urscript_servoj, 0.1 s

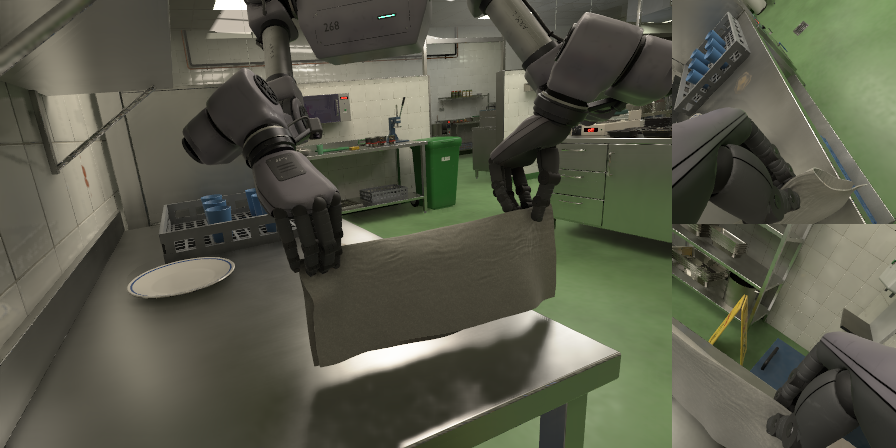R joints 26 -13 68 -161 70 138, 566 44 162, -8 11 -99, 71 70 2, 0, tips 15 33 123, 20 47 125, 5 47 125, -11 47 122, -28 48 109. L joints 5 31 94 -122 111 51, 362 294 162, 22 2 -98, 69 70 17, 0, tips 14 -34 124, 21 -49 125, 5 -49 126, -11 -48 122, -28 -49 110. Torso joints 670. Base. Camera 979 192 320, -92 -30 -25, -28 95 -10
servoj([0.4575, -0.2208, 1.1800, -2.8024, 1.2158, 2.4140]) # right
rq_move(255) # right
set_thumb([0.015, 0.033, 0.123]) # right
set_index([0.020, 0.047, 0.125]) # right
set_middle([0.005, 0.047, 0.125]) # right
set_ring([-0.011, 0.047, 0.122]) # right
set_little([-0.028, 0.048, 0.109]) # right
servoj([0.0952, 0.5491, 1.6373, -2.1286, 1.9362, 0.8892]) # left
rq_move(255) # left
set_thumb([0.014, -0.034, 0.124]) # left
set_index([0.021, -0.049, 0.125]) # left
set_middle([0.005, -0.049, 0.126]) # left
set_ring([-0.011, -0.048, 0.122]) # left
set_little([-0.028, -0.049, 0.110]) # left
set_torso([0.670])
set_base([0.000, 0.000, 0.0000])

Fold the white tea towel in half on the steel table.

servoj([0.4872, -0.2263, 1.1381, -2.7953, 1.2351, 2.4431]) # right
set_thumb([0.019, 0.064, 0.109]) # right
set_index([0.019, 0.029, 0.115]) # right
set_middle([0.005, 0.039, 0.120]) # right
set_ring([-0.010, 0.047, 0.122]) # right
servoj([0.0994, 0.5705, 1.6337, -2.1277, 1.9402, 0.8507]) # left
set_thumb([0.019, -0.068, 0.108]) # left
set_index([0.019, -0.031, 0.116]) # left
set_middle([0.005, -0.037, 0.120]) # left
set_ring([-0.010, -0.048, 0.122]) # left
set_little([-0.029, -0.049, 0.109]) # left
set_base([0.000, 0.000, -0.0001])
